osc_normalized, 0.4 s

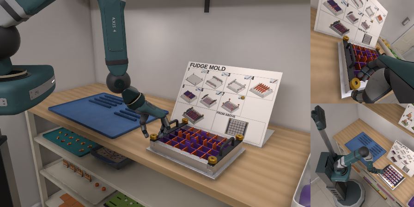R 485 93 921, 0 9 -100, 100 5 0, 34, tips 15 22 124, 24 71 125, 7 72 125. Base. Camera 437 -696 1309, 6 94 -33, 100 -7 0

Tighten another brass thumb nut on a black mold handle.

[-0.007, -0.001, 0.150, 0.000, 0.000, 0.000, 0.31, 0.000, 0.000, 0.000, 0.000, 0.000, 0.000, 0.000, 0.000, 0.000, 0.000, 0.000, -0.001]
